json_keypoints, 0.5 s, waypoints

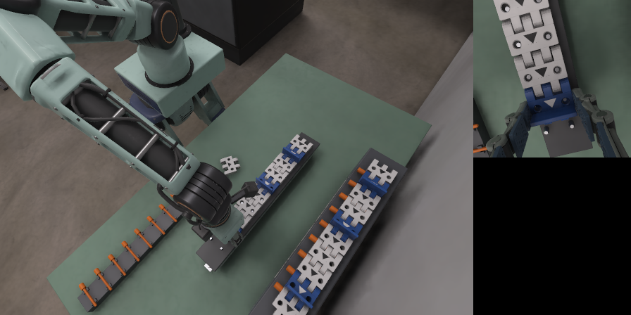R 458 -230 86, 0 0 -100, 100 1 0, 55. Base. Camera 598 -273 708, -36 30 -88, 74 66 -8
{"arm": {"points": [458.1, -229.6, 205.7, 420.7, -230.1, 85.7, 495.5, -229.3, 85.7]}, "base": [0.0, 0.0, 0.000]}

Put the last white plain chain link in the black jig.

{"arm": {"points": [458.4, -230.3, 204.3, 413.2, -230.8, 84.1, 505.2, -230.0, 84.6]}, "base": [-0.3, -0.7, 0.000]}
